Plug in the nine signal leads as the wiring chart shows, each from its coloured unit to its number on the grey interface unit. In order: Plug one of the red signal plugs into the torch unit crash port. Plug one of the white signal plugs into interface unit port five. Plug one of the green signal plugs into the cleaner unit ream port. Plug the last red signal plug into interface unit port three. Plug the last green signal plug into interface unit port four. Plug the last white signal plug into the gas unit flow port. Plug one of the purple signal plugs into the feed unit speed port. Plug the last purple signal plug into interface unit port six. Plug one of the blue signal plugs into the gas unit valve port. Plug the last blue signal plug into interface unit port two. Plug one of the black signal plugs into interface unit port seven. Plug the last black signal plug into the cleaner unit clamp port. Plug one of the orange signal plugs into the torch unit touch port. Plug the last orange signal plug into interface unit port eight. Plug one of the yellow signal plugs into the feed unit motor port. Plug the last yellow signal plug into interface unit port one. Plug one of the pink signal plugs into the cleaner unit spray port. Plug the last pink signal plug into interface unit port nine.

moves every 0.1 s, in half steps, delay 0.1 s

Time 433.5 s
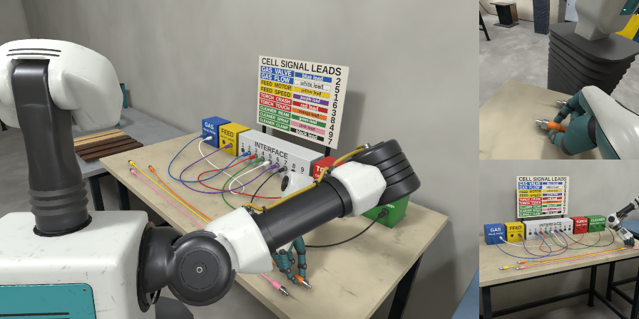C524 R533641396533587462424501435003t515534624i516559625m507544563r490541557l478541552e556558373

Rt501505499i501496499m500501500
Rt500499500i500499500m500500502r501500500l500499500
Rt500498500i500502500
Rt500498500i500502500
hold
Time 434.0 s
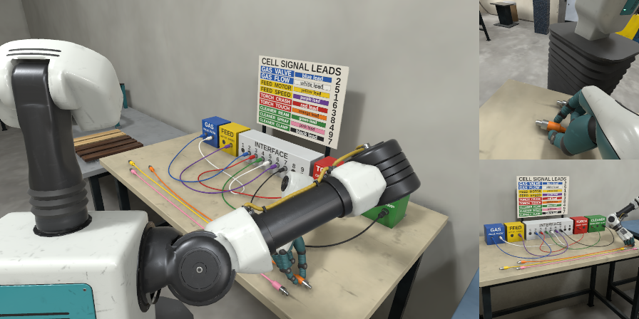C524 R533641396533587462424501435006t515532624i516561625m507544564r491541557l478541552e556558373

hold
R499498497t500498500i499501500m500499503r500499504l501499502
R497502497i499502500m500498504l501499505
Rm500497505r499499503
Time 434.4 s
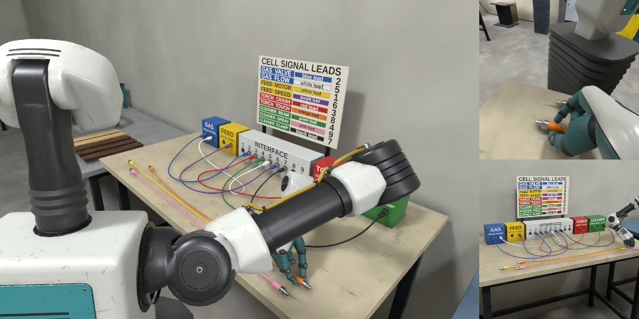C524 R533641396533587462424501435008t515531624i516562625m507544566r491541559l478540553e556558373

Rm500500506r499500505
R498498499l500500502
Rl500500502
Rr500500502
